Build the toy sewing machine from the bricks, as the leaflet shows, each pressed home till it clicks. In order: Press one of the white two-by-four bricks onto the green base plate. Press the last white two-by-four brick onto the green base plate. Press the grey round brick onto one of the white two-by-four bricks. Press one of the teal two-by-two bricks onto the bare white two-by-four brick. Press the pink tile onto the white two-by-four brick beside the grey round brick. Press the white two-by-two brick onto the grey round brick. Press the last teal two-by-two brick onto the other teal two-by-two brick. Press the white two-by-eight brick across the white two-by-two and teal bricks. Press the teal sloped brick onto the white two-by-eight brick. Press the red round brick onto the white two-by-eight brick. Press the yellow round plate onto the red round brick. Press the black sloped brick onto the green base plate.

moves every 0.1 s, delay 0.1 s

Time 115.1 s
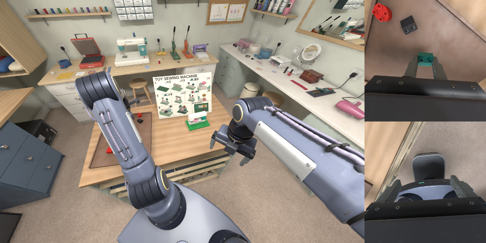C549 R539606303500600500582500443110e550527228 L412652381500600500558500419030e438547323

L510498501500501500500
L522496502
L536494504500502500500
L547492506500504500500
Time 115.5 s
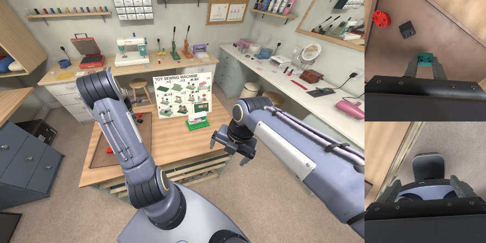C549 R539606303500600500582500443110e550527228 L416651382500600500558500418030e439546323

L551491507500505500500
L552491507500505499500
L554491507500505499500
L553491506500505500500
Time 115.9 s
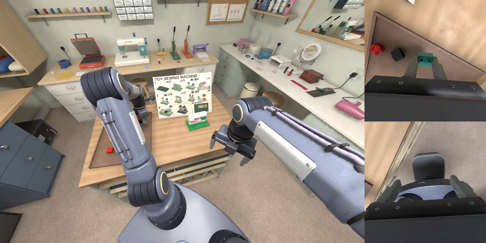C549 R539606303500600500582500443110e550527228 L437648385500600500552500415030e445543322

L554490506500505500500
L553491506500506500500
L552492506500506500500
L553493506500505499500
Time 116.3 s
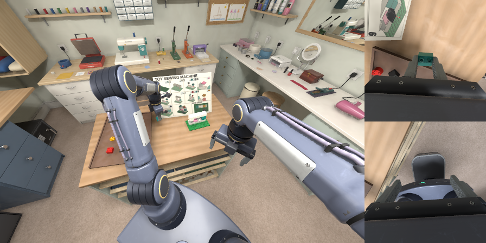C549 R538606303500600500582500443110e550527228 L460645388500600500545500411030e451542323

L554492507500505499500
L553491508500505500500
L553491508500505500500
L552492506501505500500
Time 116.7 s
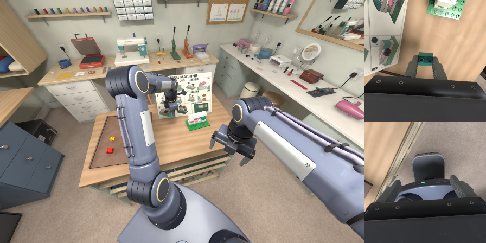C549 R538606303500600500582500443110e550527228 L483642392500600499538499408030e459544328

L547495505501504500500
L541497504500503500500
L531500503500502499500
L524501502500502499500
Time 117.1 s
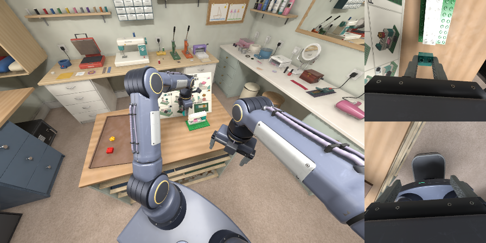C549 R538606303500600500582500443110e550527228 L503640395500600500532500405030e468548333

L515502502
L510503501
L506504500
L504503499501500500500
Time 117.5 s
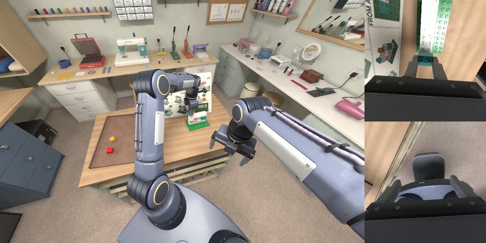C549 R538606303500600500582500443110e550527228 L511641396500600499531499405030e473550335

L501502499
L500502499
hold
hold
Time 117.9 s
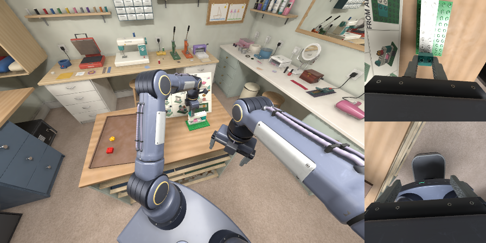C549 R538606303500600500582500443110e550527228 L512642396500600500531500405030e473551336

hold
L501502498
L501505499
L501505499500502501500
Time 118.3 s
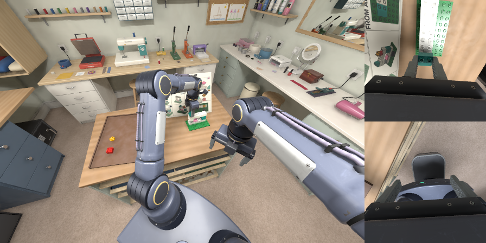C549 R538606303500600500582500443110e550527228 L512644396500600500531500405030e474551336

L500502500
L500500499500499500500
L499500498500496499500
L499500497500499500500
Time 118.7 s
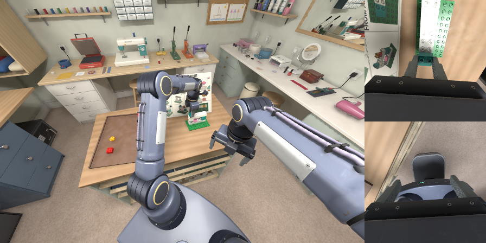C549 R538606303500600500582500443110e550527228 L512645396500600500531500405030e474552337

L501500497500503500500
L502500498500501500500
L501500500500497500500
L500502500500498500500
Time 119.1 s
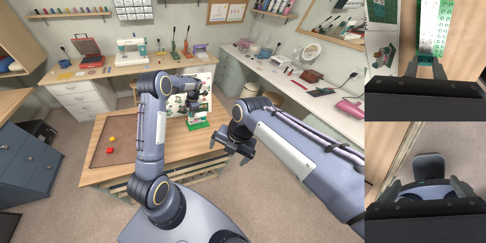C549 R538606303500600500582500443110e550527228 L512645396500600500531500405030e474551336

L499504499500501500500
L499507499
L499510499
hold
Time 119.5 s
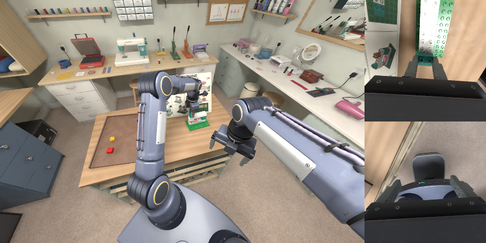C549 R538606303500600500582500443110e550527228 L512646396500600500531500405030e474552337

hold
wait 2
L499504499
L499500499500500500515
hold
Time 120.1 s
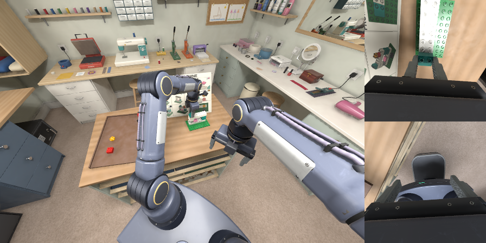C549 R538606303500600500582500443110e550527228 L512646396500600500531500405030e474552337

hold
hold
hold
L500498499
hold
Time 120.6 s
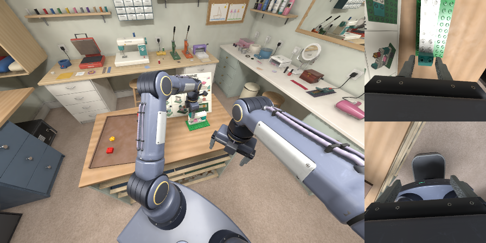C549 R538606303500600500582500443110e550527228 L512646396500600500531500405045e474552337

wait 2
L500489499
L497479500
L484475499500502500500
L468478497500503500500
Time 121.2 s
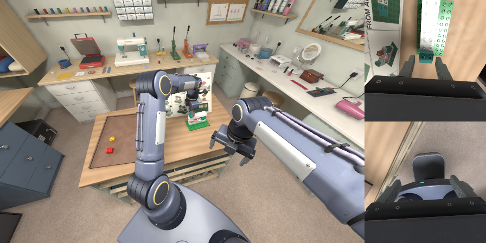C549 R538606303500600500582500443110e550527228 L511642396500600500531500405045e473550335

L455485496500505500500
L449493496500506500500
L447499496500507500500
L446502496500507501500
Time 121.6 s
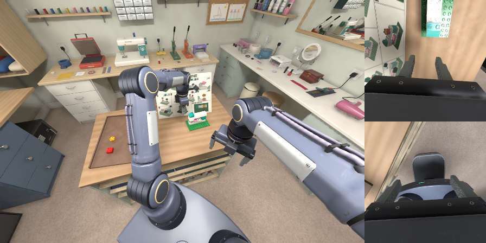C549 R538606303500600500582500443110e550527228 L494635395500600500524500403045e463545330

L446503496500508501500
L447503497500508500500
L447504499500508500500
L448505502500508500500
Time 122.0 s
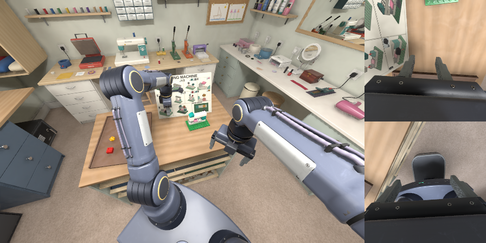C549 R538606303500600500582500443110e550527228 L471637394500600500513500401045e453544326

L448506504500508500500
L447506506500508501500
L448508509500508501500
L450510513500508500500
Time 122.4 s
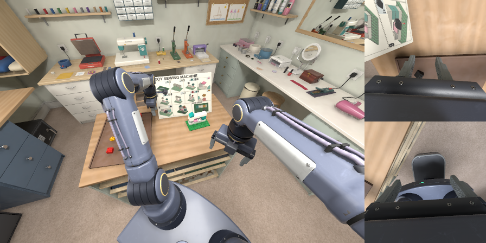C549 R538606303500600500582500443110e550527228 L448640397500600499500499400045e446546326

L451512516501508500500
L454514519501507500500
L458516522501506500500
L465517523500506500500
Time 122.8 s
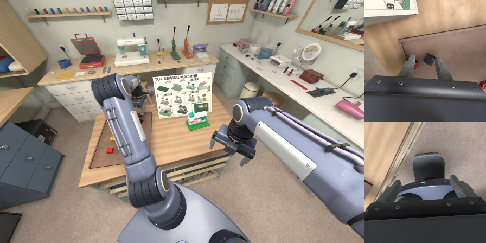C549 R539606303500600500582500443110e550527228 L426645404500600500489500401045e440555333

L473517519500504501500
L484516512501502501500
L491512505
L496507501
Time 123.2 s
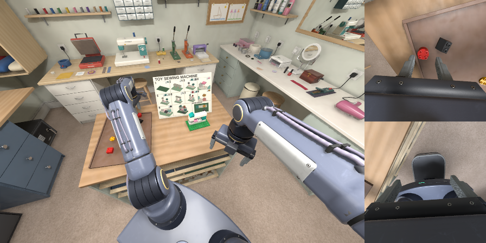C549 R539606303500600500582500443110e551527227 L415653412500600499483499402045e435568341

hold
L500500499
hold
hold
L503505500500501500500
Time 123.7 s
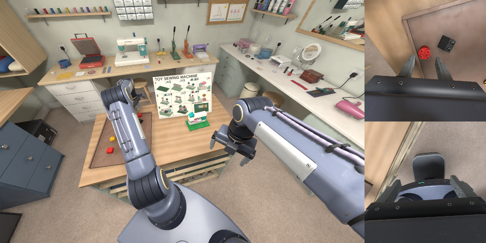C549 R539606303500600500582500443110e550527228 L413655413500600500482500402045e435569342

L504511500500502500500
L503514500500502500500
L501514500
L500511499
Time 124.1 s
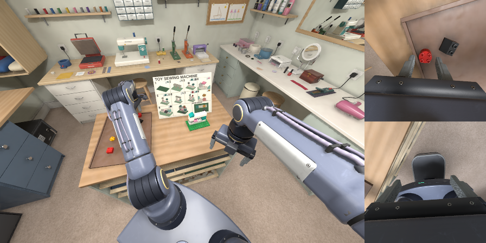C549 R539606303500600500582500443110e550527228 L414660413500600500480500402045e435571343

L500508499
hold
hold
L500499499500500500460
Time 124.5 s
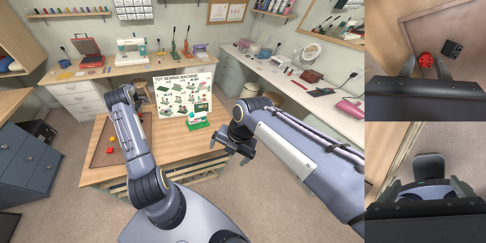C549 R539606303500600500582500443110e550527228 L414664413500600500480500402045e434573344

L500499498500500500460
L500499498500500500460
hold
L501499499500500500460
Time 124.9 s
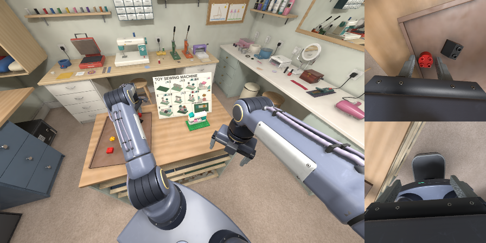C549 R539606303500600500582500443110e550527228 L414664413500600500480500402041e434573344

hold
hold
hold
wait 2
L500490499
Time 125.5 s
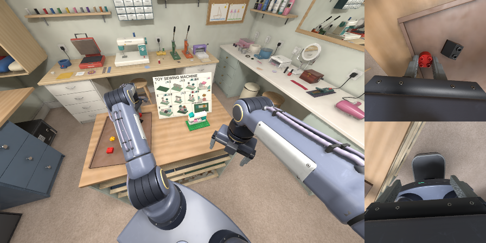C549 R539606303500600500582500443110e550527228 L414664413500600499480499402029e435573344

L500481499
L501471499
L502469498
L501478498
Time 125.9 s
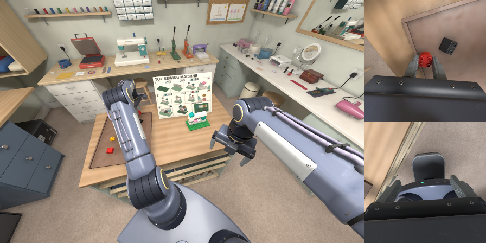C549 R539606303500600500582500443110e550527228 L415655413500600500480500402029e435570343

hold
L500499499
hold
L501497498
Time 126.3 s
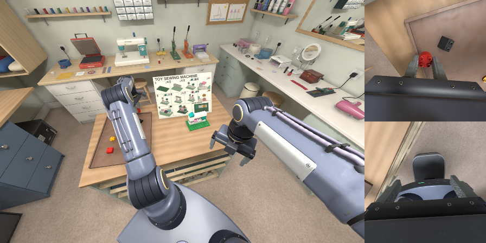C549 R539606303500600500582500443110e550527228 L415652413500600499480499402029e435568342

L506492495501499500500
L513484492501498500500
L522472487500497500500
L528463483499496500500
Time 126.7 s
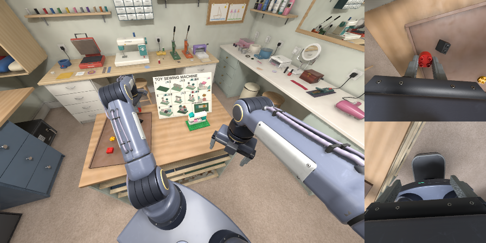C549 R539606303500600500582500443110e550527228 L418647411500600500482500402029e437564340

L531460481500495500500
L533462481500494500500
L537464483499494500500
L540468485499494500500
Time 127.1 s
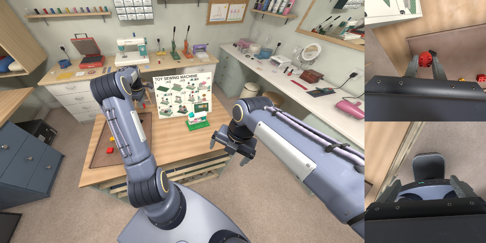C549 R539606303500600500582500443110e550527228 L432631404500600500490500400029e442551330

L543472486500494500500
L546476487500494499500
L549482489500493499500
L552489492500493500500
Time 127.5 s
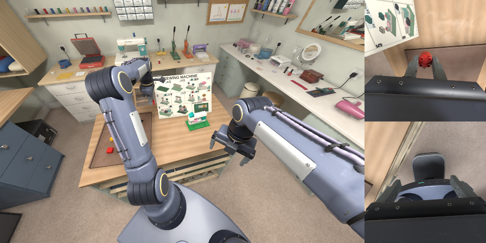C549 R538606303500600500582500443110e550527228 L451620399500600500499500400029e447543323

L553496495500494500500
L552502497499494500500
L553507500500493500500
L553511502500493500500
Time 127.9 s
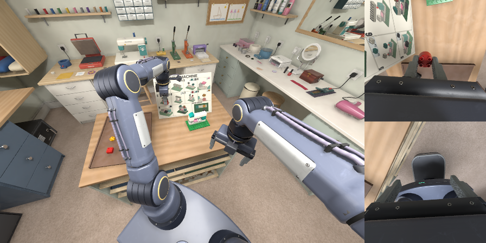C549 R538606303500600500582500443110e550527228 L474619397500600499510499400029e453542323

L553513502500493499500
L553515501500494499500
L551515501501494500500
L550515502501494500500
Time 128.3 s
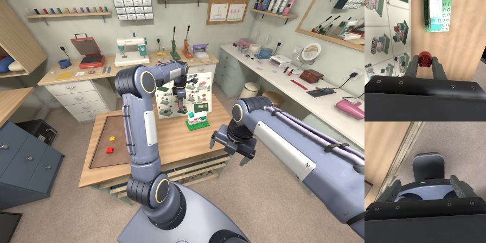C549 R538606303500600500582500443110e550527228 L496626399500600499519499402029e462545330

L549514503500494499500
L548514502500495499500
L544515501501496500500
L539515501501496500500
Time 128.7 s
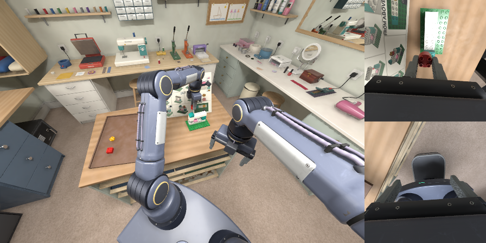C549 R538606303500600500582500443110e550527228 L517632400500600499528499404029e474551336

L529513501
L521512501500498500500
L512510501
L507509501
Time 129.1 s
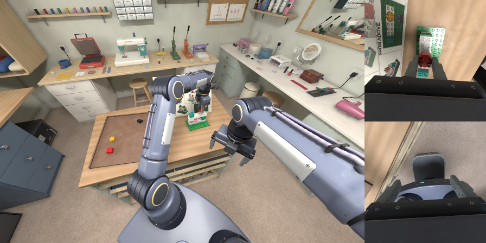C549 R538606303500600500582500443110e550527228 L529639401499600499531500405029e484557340

L504507500
L502504499
L501502499
L501502499
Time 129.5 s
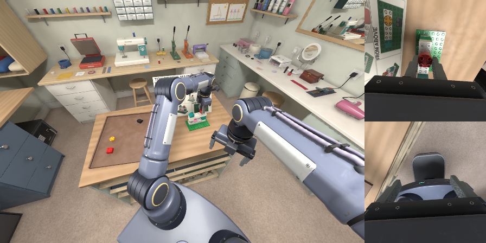C549 R538606303500600500582500443110e550527228 L530641401500600500531500405029e486560341

hold
hold
hold
L500502500
L500505500500499500500
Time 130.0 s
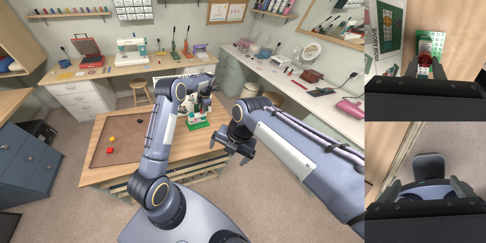C549 R538606303500600500582500443110e550527228 L531642402500600500531500405029e486560341

L500505500500498500500
L500502500500498500500
L499501499500501500500
L499500498500504500500
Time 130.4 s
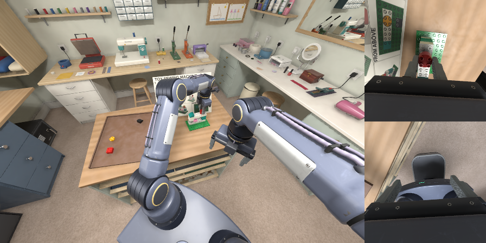C549 R538606303500600500582500443110e550527228 L531644402500600499533499406029e487561342

L500500497501501500500
L501500497500497500500
L501500498500499500500
L501500500500503500500
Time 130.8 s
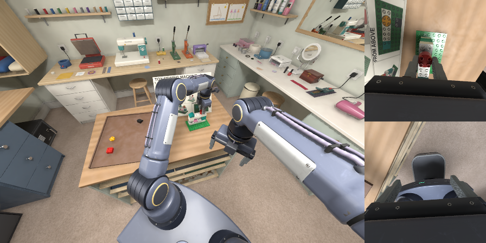C549 R538606303500600500582500443110e550527228 L531644402500600500533500406029e486561342

L501502500
L499505499500499500500
L499508499
L499510499
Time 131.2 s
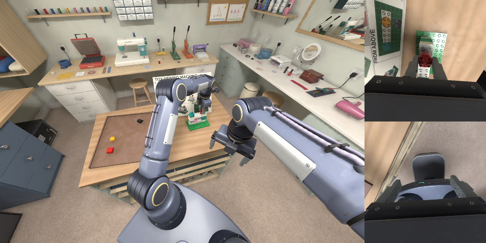C549 R538606303500600500582500443110e550527228 L531645402500600500532500405029e487561342

L499508499
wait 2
L499504498
L499501498500500500515
L499500498
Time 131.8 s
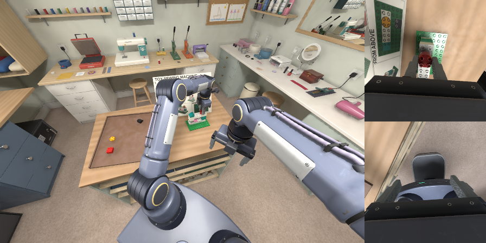C549 R538606303500600500582500443110e550527228 L531645402500600500532500405029e487561343

hold
hold
hold
hold
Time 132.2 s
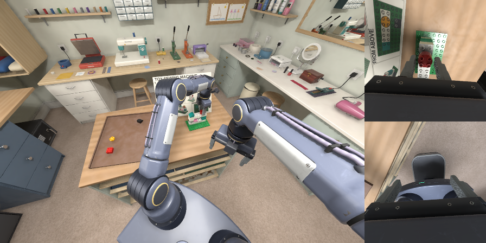C549 R538606303500600500582500443110e550527228 L531645402500600500532500405044e486561342

hold
hold
L499489498
L496479497
L482475493500498500504
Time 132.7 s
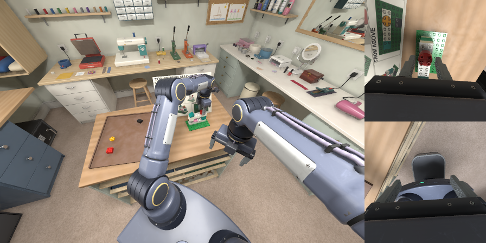C549 R538606303500600500582500443110e550527227 L530643402500600500532500405044e486560342

L466479488500496500500
L453486486500495500500
L448494485500494500500
L447498484500493500504
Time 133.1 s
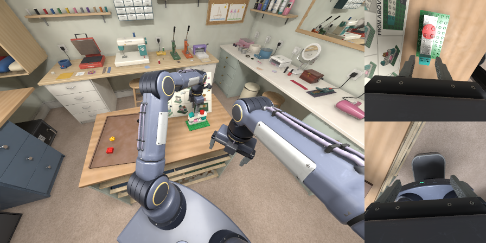C549 R538606303500600500582500443110e550527228 L515635397500600500537500407048e476551336

L447500483499493500500
L448501484499493501500
L447501485500492501500
L447500484500492500500
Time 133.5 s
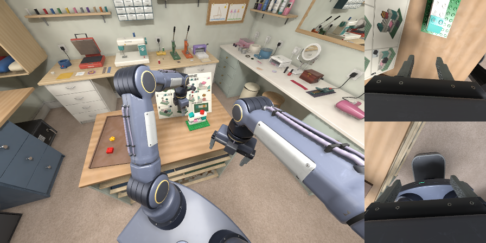C549 R538606303500600500582500443110e550527228 L492636391500600500547500412048e463544328

L447501484500492500503
L449502484500492500500
L448502483500492500494
L447502483500491501500
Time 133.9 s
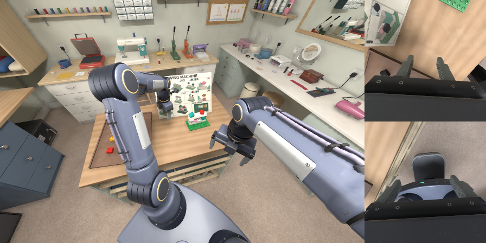C549 R538606303500600500582500443110e550527228 L469637384501600500558500418051e453539319

L446503483500491501500
L448505484500491500504
L447506484500491500500
L447507484500492500500
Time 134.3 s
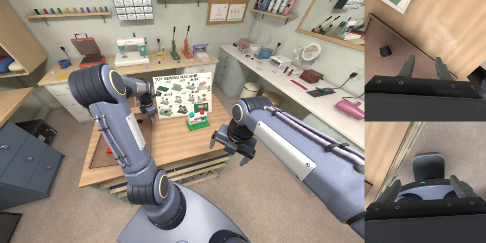C549 R538606303500600500582500443110e550527228 L446639378500600500568500427045e447537313

L446509483500492501500
L447510483500492501500
L449509483500492500500
L448509484500492500500
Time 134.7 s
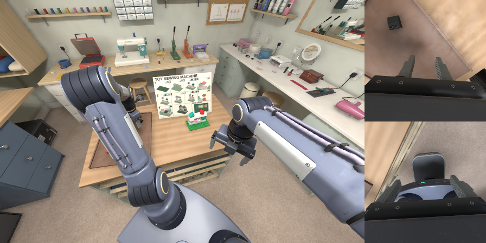C549 R539606303500600500582500443110e550527228 L422643371500600500577500436045e444538311

L449509485500492500500
L450510485500492501500
L448512484500493501500
L452513486500494500500
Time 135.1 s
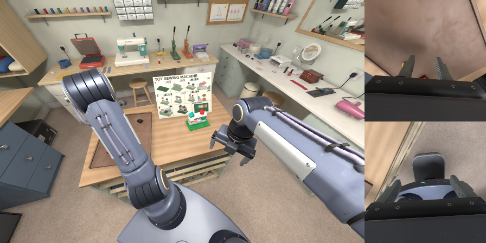C549 R539606303500600500582500443110e550527228 L400648365500600499584500445045e439541315

L456513487500495500500
L466513489501496501500
L478512491501497501500
L489509495
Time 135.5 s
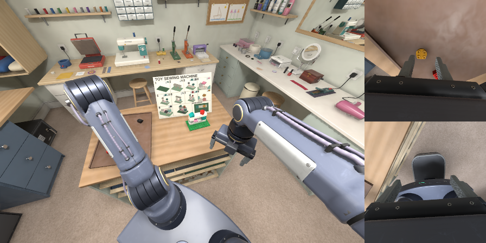C549 R539606303500600500582500443110e551527228 L384654360500600500587500451045e432548320

L495507498
L499504499
hold
hold
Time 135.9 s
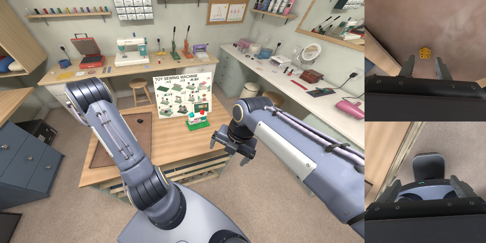C549 R539606303500600500582500443110e551527228 L381657359500600500588500452045e430550321

hold
hold
L501499500
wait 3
L501505500500499500500
